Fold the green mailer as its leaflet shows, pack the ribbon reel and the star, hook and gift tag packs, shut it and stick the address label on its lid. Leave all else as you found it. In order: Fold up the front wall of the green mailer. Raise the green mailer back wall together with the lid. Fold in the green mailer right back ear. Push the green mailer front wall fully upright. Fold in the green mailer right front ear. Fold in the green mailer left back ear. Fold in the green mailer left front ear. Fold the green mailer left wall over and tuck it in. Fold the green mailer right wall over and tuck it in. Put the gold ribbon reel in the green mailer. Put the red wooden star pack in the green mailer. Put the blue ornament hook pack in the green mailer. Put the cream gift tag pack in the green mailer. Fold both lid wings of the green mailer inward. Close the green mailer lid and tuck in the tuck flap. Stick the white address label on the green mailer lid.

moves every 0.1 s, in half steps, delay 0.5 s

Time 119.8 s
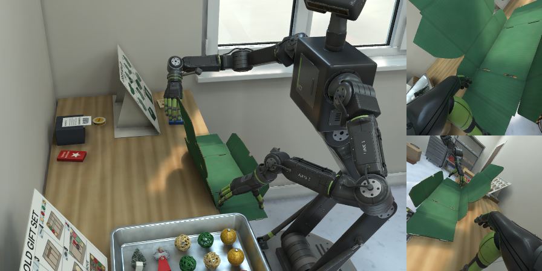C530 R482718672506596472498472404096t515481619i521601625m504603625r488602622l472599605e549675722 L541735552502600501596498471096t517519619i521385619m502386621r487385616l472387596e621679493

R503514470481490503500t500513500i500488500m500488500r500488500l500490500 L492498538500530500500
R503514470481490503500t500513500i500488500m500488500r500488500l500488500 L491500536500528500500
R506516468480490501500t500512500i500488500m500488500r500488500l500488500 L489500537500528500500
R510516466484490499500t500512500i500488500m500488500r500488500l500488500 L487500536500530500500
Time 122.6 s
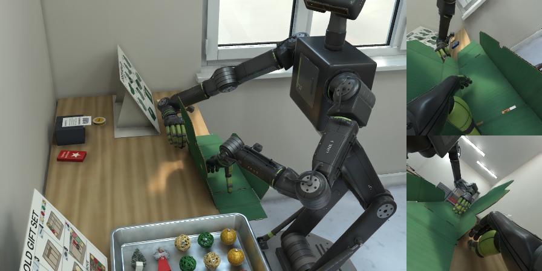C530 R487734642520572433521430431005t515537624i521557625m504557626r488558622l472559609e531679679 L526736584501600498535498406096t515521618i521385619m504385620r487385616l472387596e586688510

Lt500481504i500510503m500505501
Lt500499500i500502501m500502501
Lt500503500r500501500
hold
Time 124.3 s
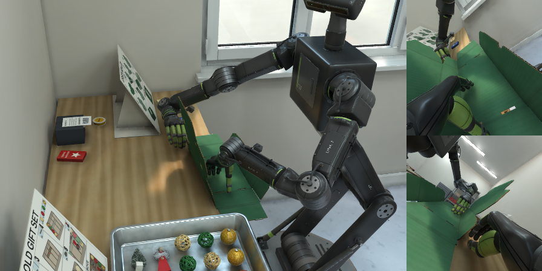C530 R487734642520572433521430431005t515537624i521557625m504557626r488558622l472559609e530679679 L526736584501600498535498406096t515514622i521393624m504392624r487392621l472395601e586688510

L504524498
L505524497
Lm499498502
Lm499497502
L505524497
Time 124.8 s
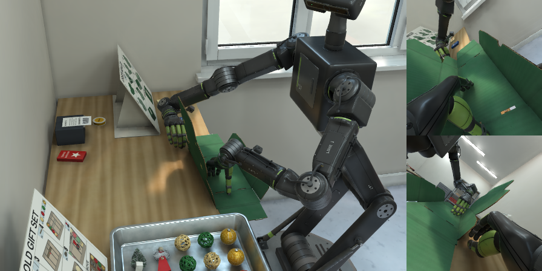C530 R487734642520572433521430431005t515537624i521557625m504557626r488558622l472559609e530679679 L526738584500600499535499406096t515514622i521393624m504393624r487392621l472395601e587689510

Lt501499500m498496502
hold
Lm498495502
Lm498495502
Lm497495502
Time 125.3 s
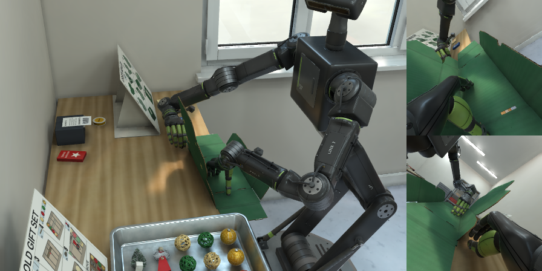C530 R488734641520572433521430431005t515537624i521557625m504557626r488558622l472559609e531679679 L526738585499600502535502406096t515514622i521393624m505394623r487392621l472395601e588690510

Lt500499501
Lm497494502
Lm497494501
R498500501 Lm497493501
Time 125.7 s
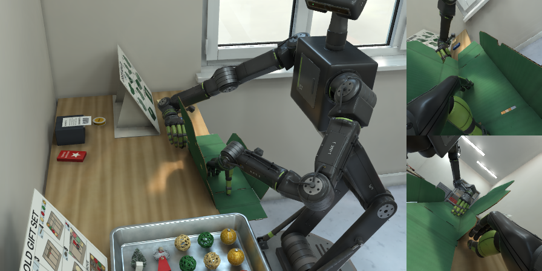C530 R488734641520572433521431431005t515537624i521557625m504557626r488558622l472559609e531679679 L526738585498600502535503406096t515514622i521393624m505394624r487392621l472395601e588690510

R499502503e514520524
R504502509e536544558 L504526500m496492500
R515498512500502500500 L504524500
R525494514
R529492512500502500500 Lm496492499
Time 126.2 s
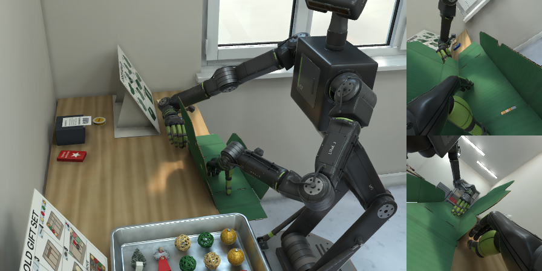C530 R488734641520572434521431431005t515537624i521557625m504557626r488558622l472559609e531679679 L526738585498600503535503406096t515514622i521393624m505394625r487392621l472395601e588690510

R530492507503502501500 Lm496491499
R530492501
R530490498503500501500 Lm497492499
R531490495505502502500
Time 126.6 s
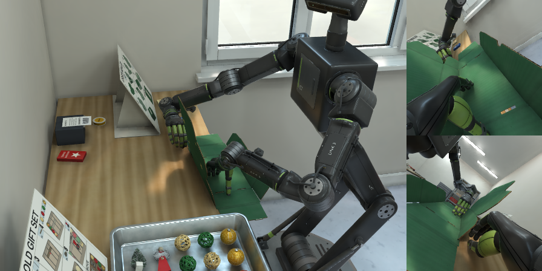C530 R489734642520572434521431431005t515537624i521557625m504557626r488558622l472559609e537687690 L526738584498600503534503406096t515513623i521393624m504394626r487392621l472395601e588690510

R531492491508506503500
R530492485510508502500 Lm498495500
R529492481511508504500 Lm498496500
R524494481510512502500 L504524500t501499500
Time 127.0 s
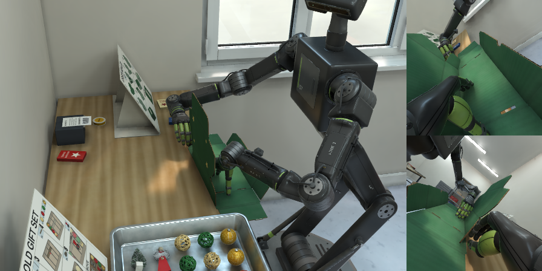C530 R496733644519574435520432429004t515537624i521556625m504557626r488558622l472559609e547693701 L526738585499600502534503406096t515513623i521393624m503391625r487392621l472395601e588690510

R521496483510518502500 Lm499498501
R517496485509522500500i501502501
R513496487507524501500 Lm499499501
R512498487507526501500
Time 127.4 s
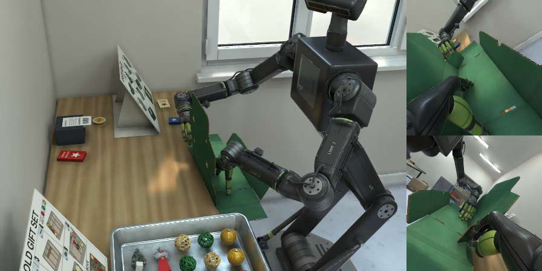C530 R501732642516577438519436425004t515537624i521556625m504557626r488558622l472559609e555695710 L526738585499600502535502406096t515514623i521393624m503390624r487392621l472395601e588690510

R512498487507528501500 Lm499500502
R511498486506526499500
R509500487506526499500 L505524497t501497501m500501502
R509500487506526499500i499501500m499501500
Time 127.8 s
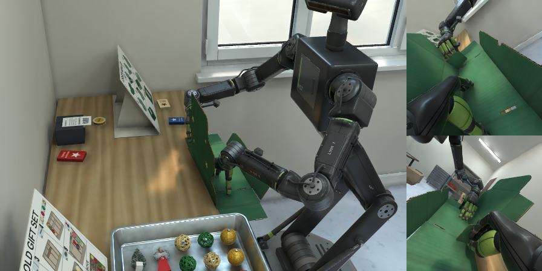C530 R507731638507583444509444418004t515537624i521556625m504557626r488558622l472559609e563695717 L526738585498600502535502406096t515514622i521393624m503389624r487392621l472395601e588690510

R509500487508526498500i499500500 Lm500502502
R508500485507526496500
R505498484505526497500 Lm500503502
R505500484506526499500 Lt500496501
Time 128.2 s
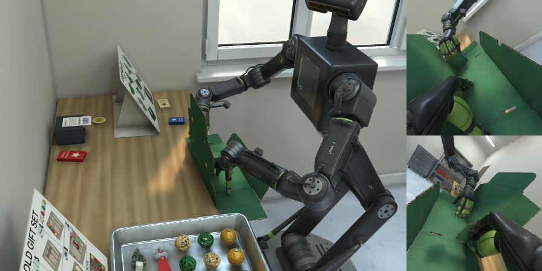C530 R509730636496586449493449414004t515537624i522557626m504556625r488558622l472559609e570694723 L526738585498600502535502406096t515515622i521393624m503390624r487392621l472395601e588690510

R505498484506526499500 Lm500504502
R505498484505526497500
R503498483505526497500m501501500 Lm500505502
R501500484505524497500 Lt500496502
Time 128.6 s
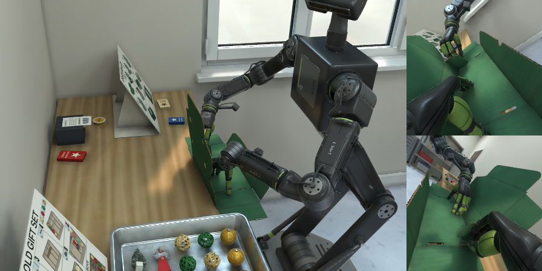C530 R510730633488589455475454415005t515537624i521557626m503556625r488558622l472559609e573691727 L526738585498600502535503406096t515514622i521393624m504390624r487392621l472395601e588690510

R499500489505520497500m501502500 Lm500506503
R499500494504514498500
L507526496t500495501m500506503
Lm500507503
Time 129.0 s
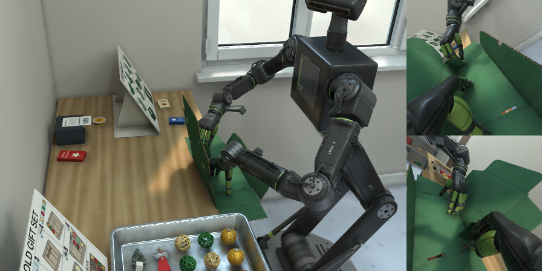C530 R511730630481590462458457420005t515537624i521557626m503556625r488558622l472559609e574692728 L526738585498600502535503406096t515514622i521393624m504390624r487392621l472395601e588690510

hold
Rm499501501 Lm500508503
hold
Lt500494502m500509503
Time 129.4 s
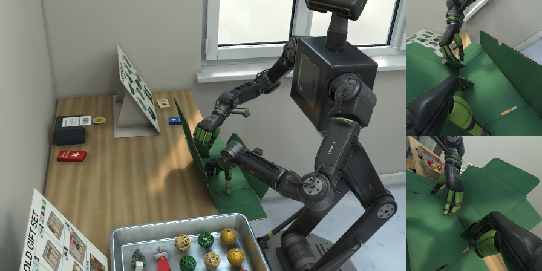C530 R512730628478592467447460425005t515537624i521557626m504557625r488558622l472559609e580700721 L526738585498600502535502406096t515514622i521393624m504390624r487392621l472395601e588690510

Lt500493502
Rm500500501
R496502500m500499500 Lm500510503
Lt500494502
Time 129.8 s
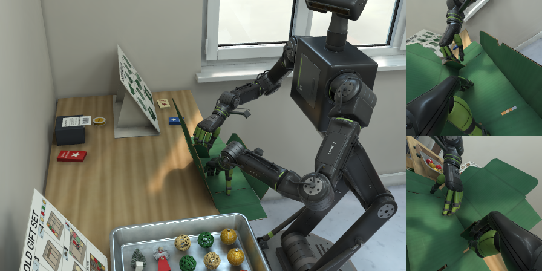C530 R512730627477592468446461426005t515537624i521557626m504557625r488558622l472559609e580700721 L526738585498600502535503406096t515514622i521393624m504390624r487392621l472395601e588690510

R496500500 Lm500511503
hold
Lm501511503
Ri500500499 Lm501511503
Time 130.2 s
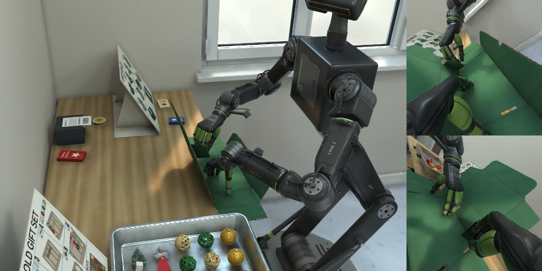C530 R512730627477592468446461426005t515537624i521557626m504558626r488558622l472559609e580700721 L526738585498600502535503406096t515514622i521393624m504390624r487392621l472395601e588690510

R501500497502504499500 Lt500495501m501512503
R500502496502508499500 L507526496
R500502491500512500500i501501500
R499502489501516502500i501501501 Lm501512503
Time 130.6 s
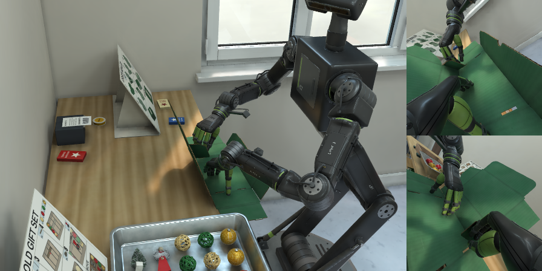C530 R511730627477592468446461426005t515537624i521557626m504557626r488558622l472559609e580700721 L526738585498600502535503406096t515514622i521393624m504391624r487392621l472395601e588690510

R500502487501520502500
R499502489500520500500 Lm500513503
R500502491502516499500
R499502494502510499500
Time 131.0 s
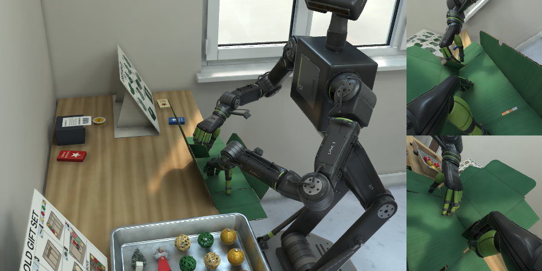C530 R511730627476592469443461428004t515537624i521556625m504557626r488558622l472559609e581702720 L526738585498600502535503406096t515514622i521393624m504391624r487392621l472395601e588690510

R498500496500506500500 Lm501513503
Ri499501500
Lm501514503
hold
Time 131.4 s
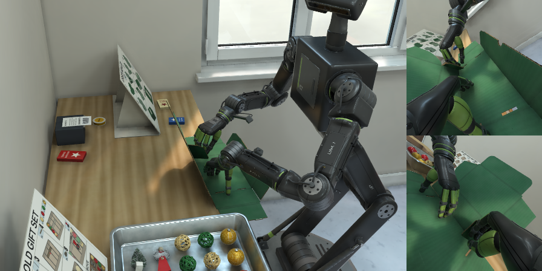C530 R511731625472592473434461436004t515537624i522556625m504557626r488558622l472559609e587709711 L526738585498600502535503406096t515514622i521393624m504391624r487392621l472395601e588690510

hold
hold
Ri500502501
Lm501515504
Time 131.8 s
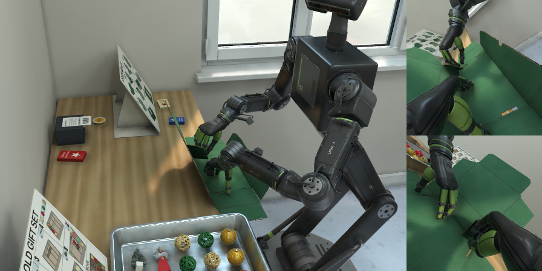C530 R511731624471592474431461439004t515537624i521556625m504557626r488558622l472559609e589712708 L526738585498600502535503406096t515513622i521393624m504391624r487392621l472395601e588690510

hold
hold
Ri501500500
hold
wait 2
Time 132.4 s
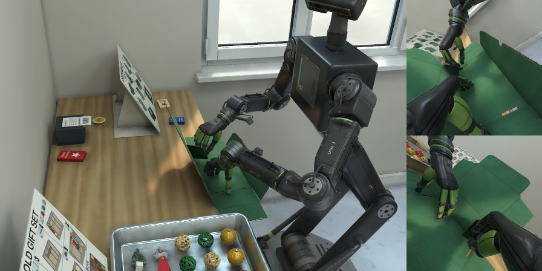C530 R511731624471592474431461439005t515537624i521557626m504557626r488558622l472559609e589712708 L526738585498600502535503406096t515513622i521393624m504391624r487392621l472395601e588690510

Lm501514503
hold
hold
Lm501515502
hold
Ri499500500
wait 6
Ri501501500
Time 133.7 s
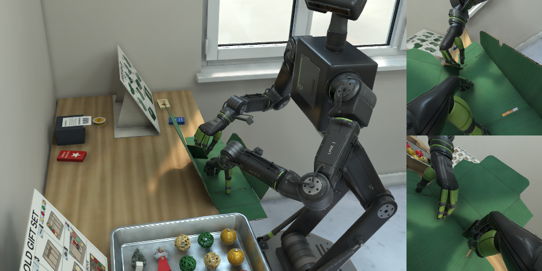C530 R511731624471592474431461439004t515537624i521556625m504557626r488558622l472559609e589712708 L526738585498600502535503406096t515513622i521393624m504392624r487392621l472395601e588690510

hold
hold
hold
Lm500514503
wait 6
R504500503500492500500i499501500
R506500508499486503500
R505500515497480504500 Lm501515503
R504500521496474502500
R498498523496470502500i500500501
R496498524496470502500i501500501
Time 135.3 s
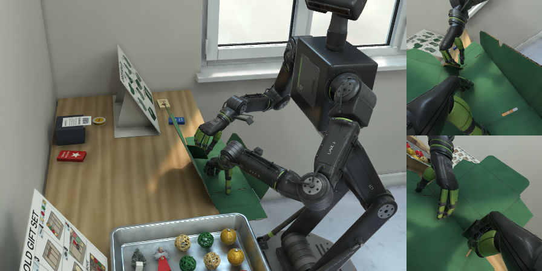C530 R511731624471592474432461438005t515537624i521556625m504557626r488558622l472559609e589712708 L526738585498600502535503406096t515513622i521393624m504392624r487392621l472395601e588690510

R494496523495470503500i501500500
R488496526496472502500
R483498529498478501500 Lt501497501
R482500527497482499500
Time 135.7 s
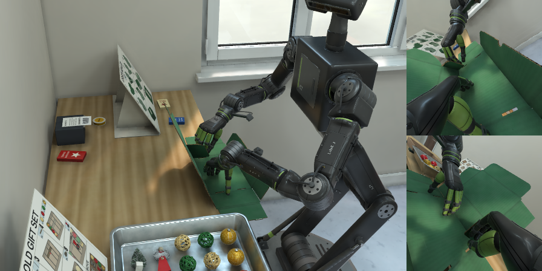C530 R513731628474591468444459428005t515537624i520557625m504557626r488558622l472559609e585704719 L526738585498600502535503406096t515513622i521393624m504392624r487392621l472395601e588690510

R483498524497482499500
R482494527496478500500
R483492529496476500500
R488488529498482501500
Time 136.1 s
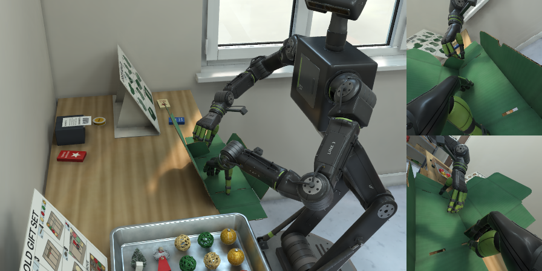C530 R511731632479590461460456420005t515537624i521556625m504557626r488558622l472559609e573686731 L526738585498600502535503406096t515513622i521393624m504392624r487392621l472395601e588690510

R492484529503490501500 Lt500496501m501514503
R499482530504496500500
R506480526504498498500 Lm501513504
R512478523504500498500
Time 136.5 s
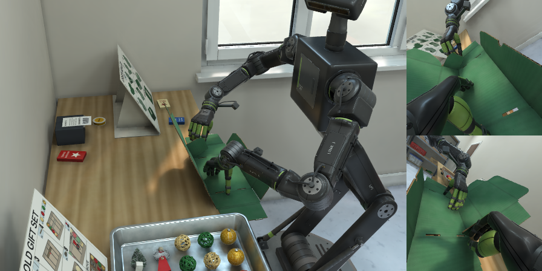C530 R507730639485589457471455416005t515537624i521557625m504557626r488558622l472559609e569682733 L525738585498600502535503406096t515513622i521393624m504393625r487392621l472395601e588690510

R513478522504500498500
R513482518504500498500
R510486511
R503492505 Lm500513502
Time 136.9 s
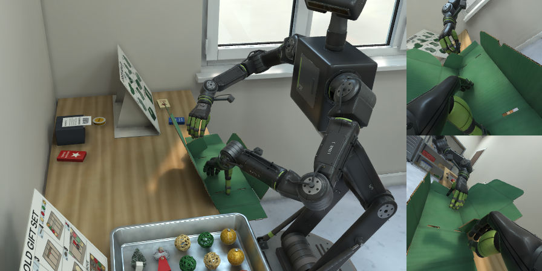C530 R506727646488589457479455413005t515537624i521557625m504557626r488558622l472559609e570680734 L525738585498600502535503406096t515513622i521393624m504393625r487392621l472395601e588690510

hold
hold
Lm501512502
hold
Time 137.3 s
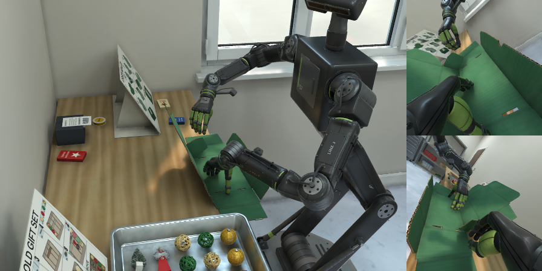C530 R509723650489590459479457412005t515537624i521557625m504557626r488558622l472559609e572675738 L525738585498600503535503406096t515512622i521393624m504393625r487392621l472395601e588690510

hold
R501498497
hold
R501498497
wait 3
Lm500512503
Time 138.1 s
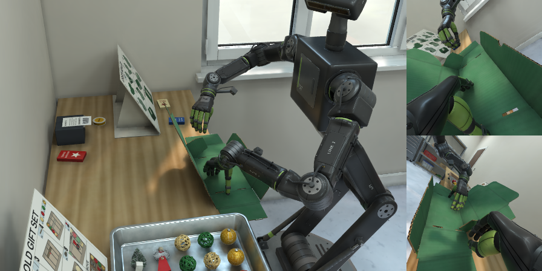C530 R509722651489590459479457412005t515537624i521557625m504557626r488558622l472559609e573674739 L525738585498600502535503406096t515513622i521393624m504393624r487392621l472395601e588690510

hold
hold
hold
Lm501511503
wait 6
Lt501497501
hold
R496498497 L505528493 B499500500
R494498496 L502528490m500511503 B497500500
R488500495 L497528490 B494500500
R484500495 L492528488 B491500500
R479498495 L487528488 B489500500
R477498494 L485528488t500497501 B488500500
R474498493 L482528487 B487500500
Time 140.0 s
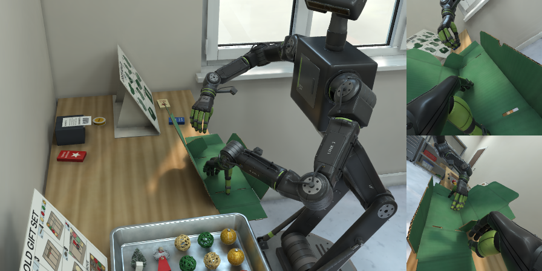C530 R509722651489590459479457412005t515537624i521557625m504557626r488558622l472559609e573674739 L525738585498600502535503406096t516513622i521393624m505393625r487392621l472395601e588690511

R470498493 L479528486t500497501 B485500500
R470498493 L479528486 B485500499
R472498494 L479528486m499510503 B485500499
R474500493 L480528488 B486500500
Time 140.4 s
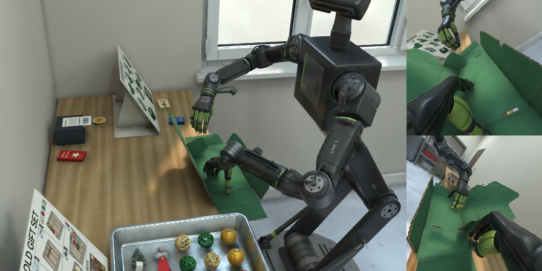C530 R509722651490590459479457412005t515537624i521557625m504557626r488558622l472559609e574676737 L525738585498600502535503406096t516513622i521393624m504393625r487392621l472395601e589690512

R474500493 L483528488 B487500500
R477500494 L486528489 B489500500
R479498495 L490528489 B490500500
R487500496 L495528489m501509503 B493500500
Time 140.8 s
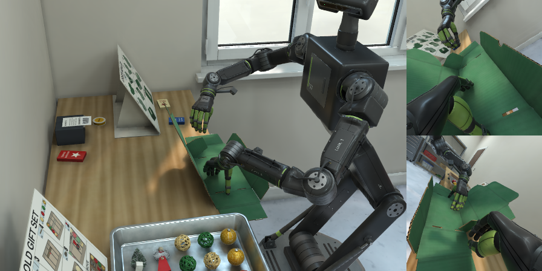C530 R509722651490590459479457412005t515537624i521557625m504557626r488558622l472559609e576679735 L525738585498600502535503406096t515513623i521393624m504393625r487392621l472395601e592690516

R492500497 L500528491 B496500500
hold
hold
L508528494
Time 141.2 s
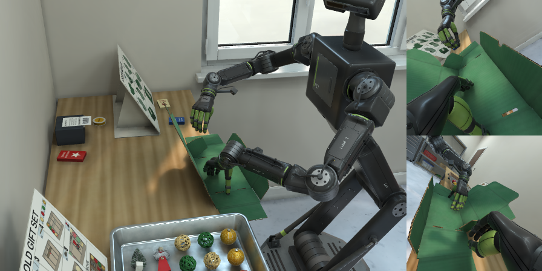C530 R509722651489590459479457412005t515537624i521557625m504557626r488558622l472559609e578681733 L526738586498600502535503406096t515513623i521393624m503393625r487392621l472395601e594689519

R499498498
hold
Lm500509503
hold
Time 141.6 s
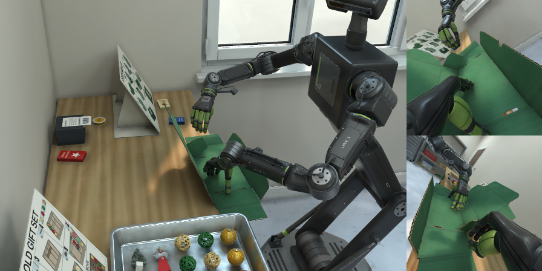C530 R509722651489590459479457412005t515537624i521557625m504557626r488558622l472559609e579682732 L526738585498600502535503406096t515512623i521393624m504393625r487392621l472395601e595689520

hold
hold
hold
hold
Lm500508503
hold
hold
hold
Lm499508502
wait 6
Lm500507502
hold
hold
Lt499497501
hold
Lm500507503
hold
R507494501498502501500
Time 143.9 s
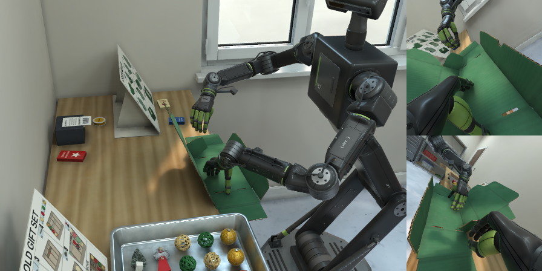C530 R509722651489590459479457412005t515537624i521557625m504557626r488558622l472559609e579682732 L525738585498600502535502406096t515512623i521393624m504393624r487392621l472395601e595689520

R525482505495508503500 Lt500497500
R549470509490514503500 Lm499507503
R574462510485522505500
R584464507483524506500
R579480501487522505500e564444546
R565496496488518504500
R568502488488518504500
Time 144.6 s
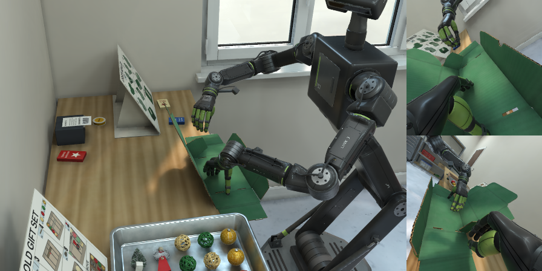C530 R511720652487590457477456413005t515537624i521557625m504557626r488558622l472559609e582680735 L525738585498600502535503406096t515512623i521393624m504393624r487392621l472395601e595689520

R583506474491518504500 Lm500508503
R589510460491520504500
R586516448491522504500e546534493
R571524444495524503500e529552481
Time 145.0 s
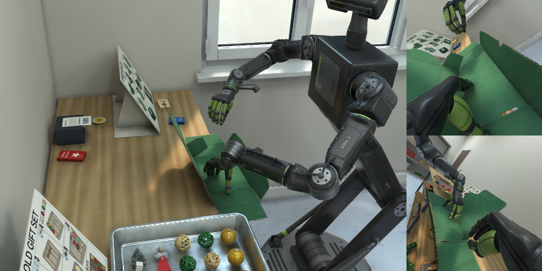C530 R528713653476584451465446423005t515537624i521557625m504557626r488558622l472559609e597669746 L526738585498600502535502406096t515512622i521393624m503392625r487392621l472395601e595689520

R553536444503526496500e506562472 Lt501498501
R537546450509526491500
R524546459511520490500 Lm500509503
R515536468507514492500
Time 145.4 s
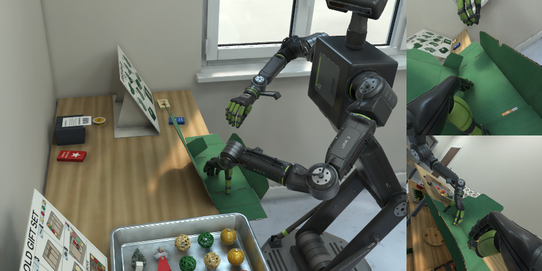C530 R545714648466579449457439433005t515537624i521557625m504557626r488558622l472559609e609669749 L526738585498600502535502406096t515512622i521393624m504392625r487392621l472395601e595689520

R505520484504506496500 Lm500508502
R500506496
hold
hold
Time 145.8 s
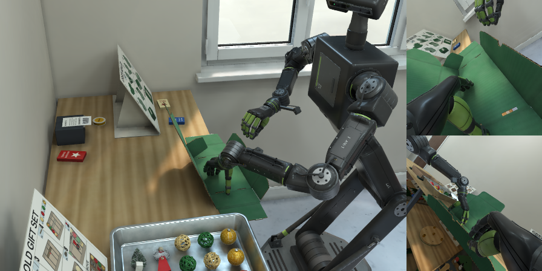C530 R557722637458580457444440443005t515537624i521557625m504557626r488558622l472559609e613682743 L526738585498600502535503406096t515512623i521393624m504392625r487392621l472395601e595689520

Lm501508502
hold
hold
R497500499 Lt502497501
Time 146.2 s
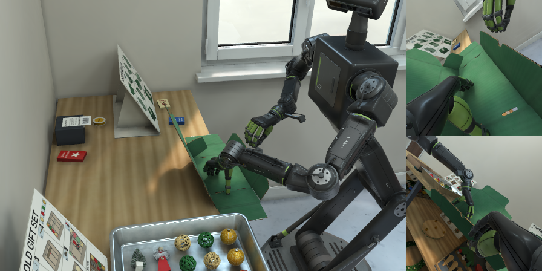C530 R559727633458583463439444444005t515537624i521557625m504557626r488558622l472559609e613690738 L526738585498600502535503406096t515512623i521393624m504392625r487392621l472395601e595689520

hold
Lm500508503
hold
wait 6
Lm500509503
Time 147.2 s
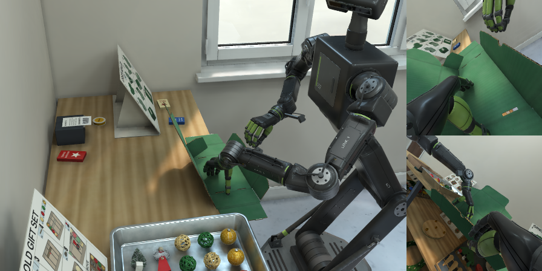C530 R559727633459583462439444444005t515537624i521557625m504557626r488558622l472559609e613689738 L526738585498600502535502406096t515512623i521393624m504392625r487392621l472395601e595689521

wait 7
Lt501498500
hold
hold
hold
R496504496
R492508493
R488512490
R482512487
R479512486
R478508487
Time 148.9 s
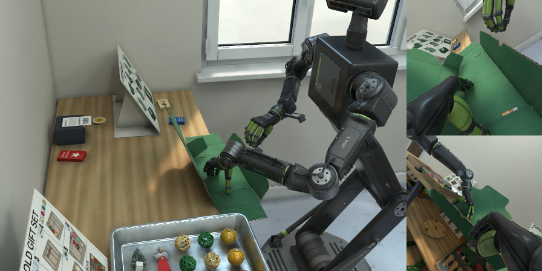C530 R559727633459583462439444444005t515537624i521557625m504557626r488558622l472559609e613689738 L526738585498600502535502406096t515512622i521393624m504392625r487392621l472395601e595689520

R477502489 Lm500510503
R476496492
R478492496500502500500
R478488496
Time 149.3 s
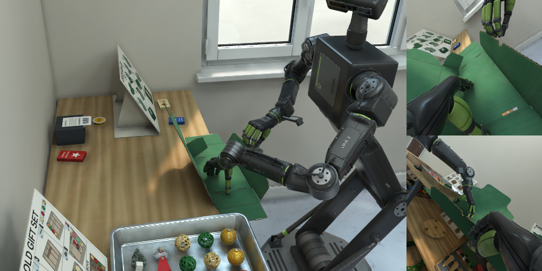C530 R556729631458583462439444444005t515537624i521557625m504557626r488557622l472559609e612692736 L526738585498600502535502406096t515512622i521393624m504392625r487392621l472395601e595689520

R476488492
R475492490r499500500
R475496490
R473496491r499501500
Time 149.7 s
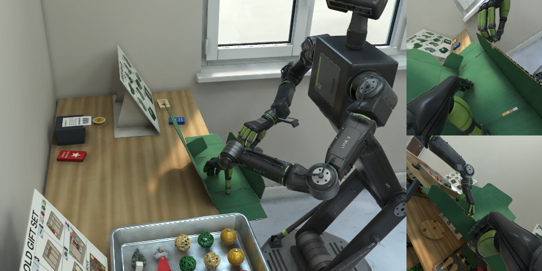C530 R552730629458583462439444444005t515537624i521557625m504557626r488557622l472559609e608694734 L526738585498600502535502406096t515512622i521393624m504392625r487392621l472395601e595689520

R473498491
R473500491
R476502492
R476502492r500503501 Lm500511503
